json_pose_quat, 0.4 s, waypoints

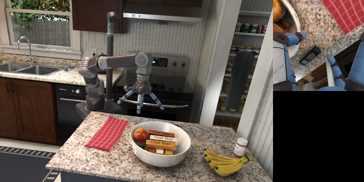R 560 -8 1060, 1 -2 -100, -68 74 -2, 76, tips 0 -46 146, 114 0 129, 0 46 146, -114 0 129. Camera 1206 -574 1444, -73 60 -32, 62 78 7
{"arm": {"position": [0.560, -0.008, 1.060], "rotation": [0.003, -0.364, 0.932, -0.010], "gripper": 0.076, "thumb": [0.000, -0.046, 0.146], "index": [0.114, 0.000, 0.129], "middle": [0.000, 0.046, 0.146], "ring": [-0.114, 0.000, 0.129]}}

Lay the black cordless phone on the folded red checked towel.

{"arm": {"position": [0.577, 0.118, 1.038], "rotation": [-0.001, -0.397, 0.918, 0.004], "index": [0.114, 0.000, 0.130], "middle": [0.000, 0.045, 0.146]}}
